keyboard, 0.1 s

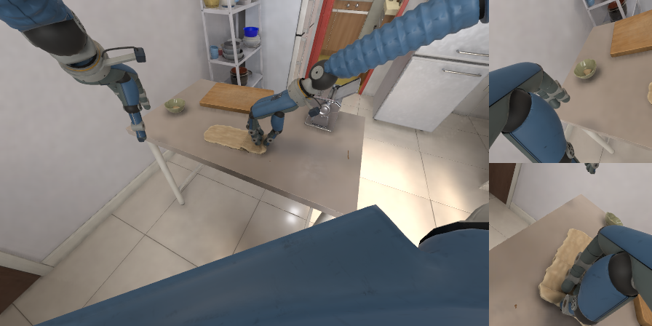R 75 494 570, -4 100 2, -95 -5 32, 8, tips 26 58 198, 37 92 200, 7 92 199, -22 93 194. L -347 355 521, 0 100 0, 32 0 -95, 154, tips 26 17 196, 37 -167 198, 7 -168 200, -22 -169 194. Camera 522, 0 74 67, 100 0 0

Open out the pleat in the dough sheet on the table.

R> d3 s1 z4
